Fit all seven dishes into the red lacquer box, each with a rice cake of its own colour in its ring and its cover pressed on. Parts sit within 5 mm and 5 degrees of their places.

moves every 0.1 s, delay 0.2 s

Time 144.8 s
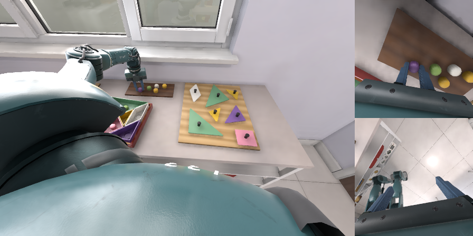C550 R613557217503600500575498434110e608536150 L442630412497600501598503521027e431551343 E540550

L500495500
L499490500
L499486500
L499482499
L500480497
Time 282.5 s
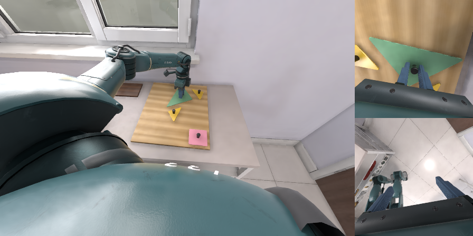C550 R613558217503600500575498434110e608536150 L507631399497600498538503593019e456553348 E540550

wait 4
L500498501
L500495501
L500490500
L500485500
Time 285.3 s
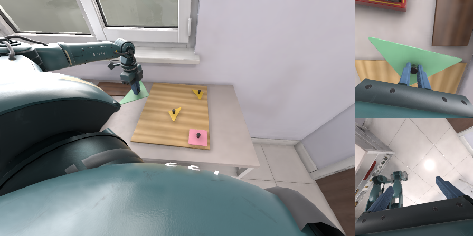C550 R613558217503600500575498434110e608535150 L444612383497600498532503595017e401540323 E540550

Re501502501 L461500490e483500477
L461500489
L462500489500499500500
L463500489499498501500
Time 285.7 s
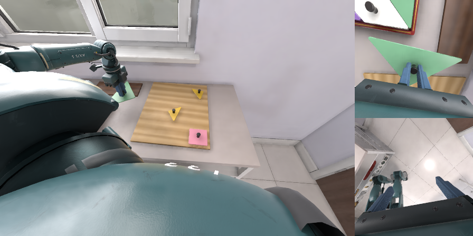C550 R613557217503600500575498434110e609536151 L429612379497600498530503595017e395539315 E540550

L462499490
L462499491500499500500
L460499492
L460499492500498500500e493501484
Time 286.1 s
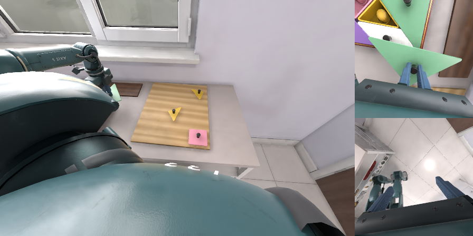C550 R613557217503600500575498434110e608536150 L410612374497600497528503596017e389537304 E540550

Re500500500 L460500491
L462501491
L461501490500499501500
L461500489500498501500e496501487
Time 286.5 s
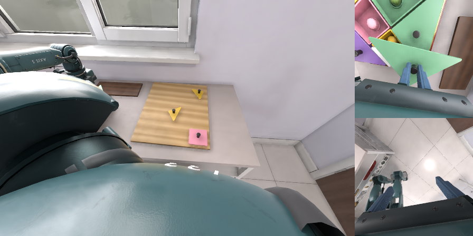C550 R613557217503600500575498434110e608536151 L392612370497600497527503596017e386537298 E540550

Re500500500 L462500489e496504489
L461500490500499500500
L461500491500499500500
L461501490500498500500
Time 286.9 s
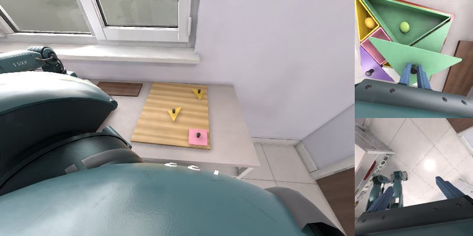C550 R613557217503600500575498434110e608536151 L375612366497600497525503597017e385537294 E540550

L465500491
L468500492
L476503493
L482505495500499501500
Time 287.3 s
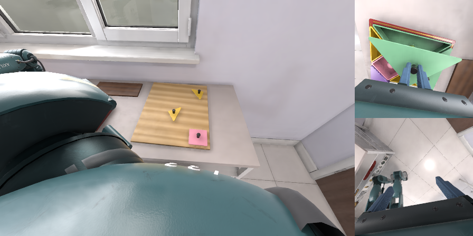C550 R613557217503600500575498434110e608536150 L360613362498600497523503597017e385538294 E540550

L489507497
L495508499
L499508501
L501508501
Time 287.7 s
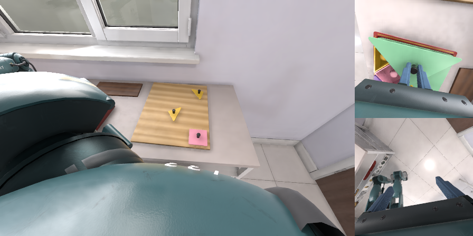C550 R613557217503600500575498434110e608536150 L354615360497600497522503598017e385539295 E540550

L501507500e500506499
Re500500500 L501505499
L501503499
L501502500
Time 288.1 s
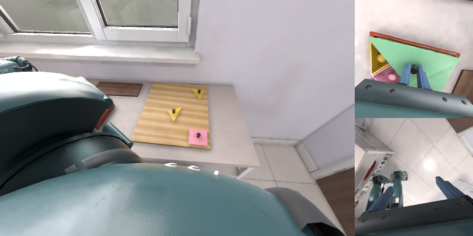C550 R613557217503600500575498434110e609536151 L354618360497600497522503597017e385541296 E540550

hold
hold
L500500500
hold
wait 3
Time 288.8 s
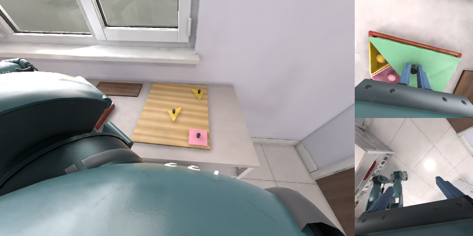C550 R613557217503600500575498434110e608536150 L355620360497600497522503597017e386541296 E540550

L501501499
hold
L500502500
L501501501
L501501501
hold
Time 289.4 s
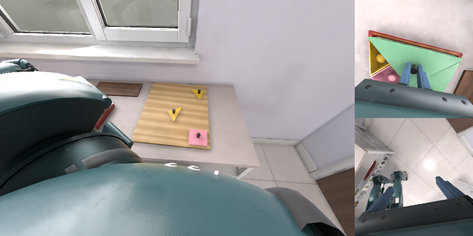C550 R613557217503600500575498434110e608536151 L355620360497600497522503597017e385541296 E540550

hold
L500500501
hold
L500500500
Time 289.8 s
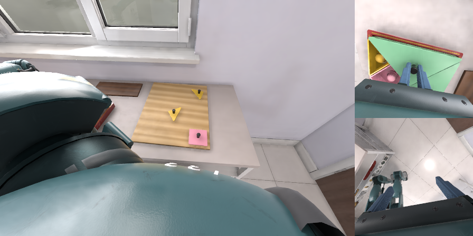C550 R613557217503600500575498434110e608536150 L355621360497600497522503597017e386541296 E540550

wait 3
L500500500
L499501500
hold
L500502500
L500503500
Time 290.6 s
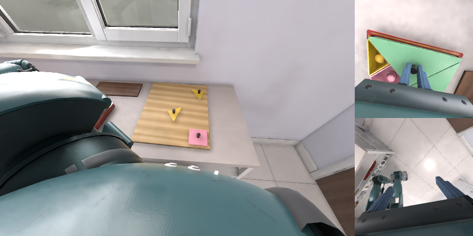C550 R613557217503600500575498434110e608536150 L355621360497600497522503598017e386542296 E540550

L500503500
L500503500
L500505499
L500507500
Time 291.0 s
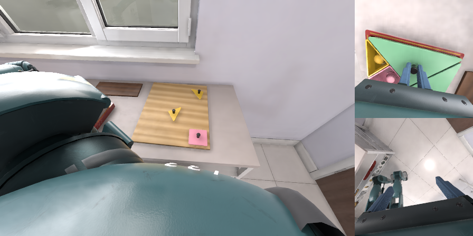C550 R613557217503600500575498434110e608536151 L355622360497600498522503597017e386542297 E540550

L499509500
L499511500
L499513500
L500515500
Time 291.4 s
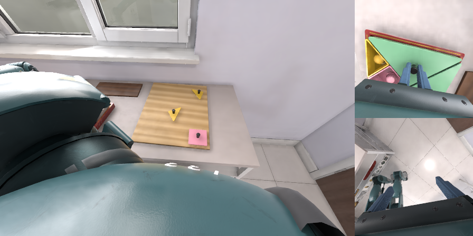C550 R613558217503600501575498434110e608536151 L355622361497600498522503597017e385542298 E540550

L500515500
L500515500
hold
hold
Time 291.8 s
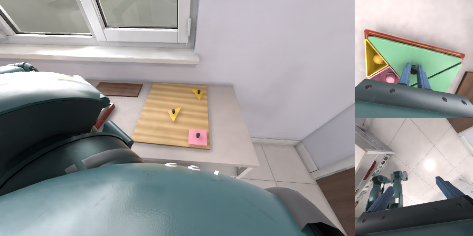C550 R613558217502600501575499434110e608536151 L354623361496600498522503598017e385542298 E540550

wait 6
L500514500
L500512500
L500511500
L500509500
L499507500
L499505500
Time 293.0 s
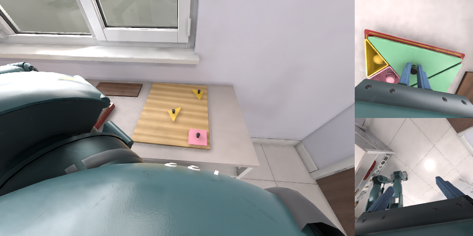C550 R613558217503600501575498434110e608536151 L355623361496600498522503598017e385542298 E540550

L499502500
L499500500
L500497500
L500495500500500500500
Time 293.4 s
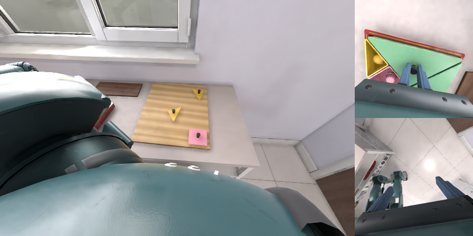C550 R613557217503600500575498434110e608536151 L355623360497600498522503598017e386542297 E540550

L500494500
L500496500
L500498500
L500498500
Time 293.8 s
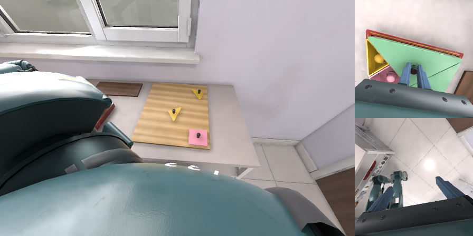C550 R613557217503600500575498434110e609536151 L355621360497600498522503598017e386541296 E540550

hold
hold
hold
hold
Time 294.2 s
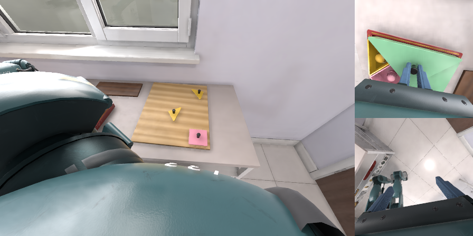C550 R613557217503600500575498434110e609536150 L355620360497600498522503598017e386541296 E540550

L500500500
L500501500
L500502500e500504500
Re500500500 L500502500e500505500
L500503499
L500503499
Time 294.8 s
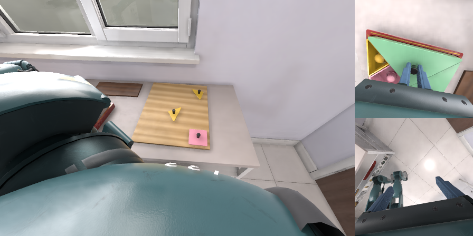C550 R613557217503600500575498434110e608536150 L355622360497600498522503598017e386542296 E540550

hold
L500500500
hold
hold
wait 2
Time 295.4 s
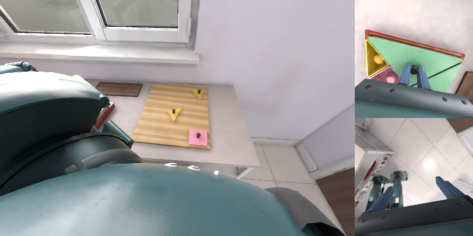C550 R613557217503600500575498434110e608536150 L355622360497600498522503598017e386542296 E540550

hold
L501499500
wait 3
L500499500500500500519
hold
L500499500
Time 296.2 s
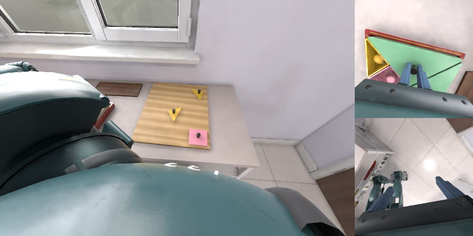C550 R613557217503600500575498434110e608536150 L355622360497600498522503598020e386542296 E540550

hold
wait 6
L500497500
L500494500
L500489500
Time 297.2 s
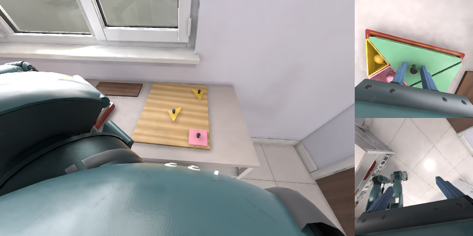C550 R613557217503600500575498434110e608536151 L355622360497600498522503598036e385542296 E540550

L500484500
L501482499
L503483500
L508487504
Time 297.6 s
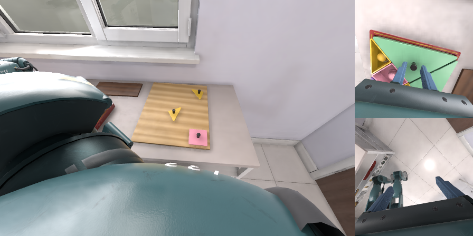C550 R613557217503600500575498434110e608536150 L355616360497600498522503598036e385539294 E540550

L515492508
L523497512
L528500514
L530500516e503502508
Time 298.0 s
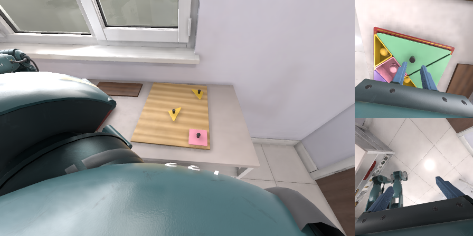C550 R613557217503600500575498434110e608536151 L359612362497600498522503598036e385538294 E540550

L528499518
L526501517
L522503514
L514506509
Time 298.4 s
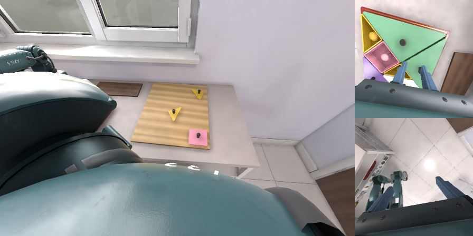C550 R613557217503600500575498434110e608536151 L371611369497600498522503598036e386538297 E540550

L506508505
L502507502
L500505501
L500503500
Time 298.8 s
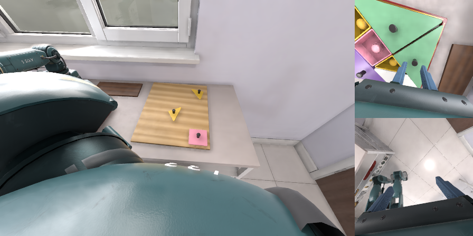C550 R613557217503600500575498434110e608536150 L378614373497600498522503598036e388538302 E540550

hold
hold
hold
hold
